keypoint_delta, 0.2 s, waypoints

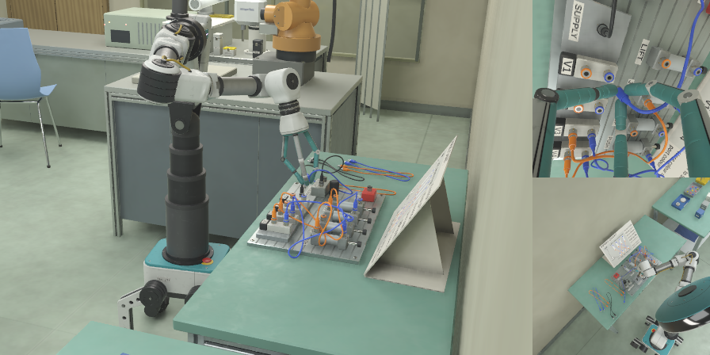R 135 679 1764, 26 95 -16, 81 -31 -49, 10, tips 0 -12 198, 10 5 199, -10 5 199. Base. Camera 787, 1 36 93, 100 -3 0

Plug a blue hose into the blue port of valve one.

R499510501509496495492502505t500502500i493497497m506497498 B500500500
